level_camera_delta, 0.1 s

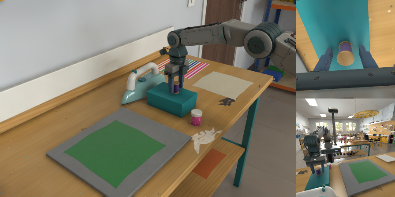R 122 565 1099, 1 100 0, 70 0 72, 56. Camera 659, 0 49 87, 100 0 0

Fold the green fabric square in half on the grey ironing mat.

R500489500
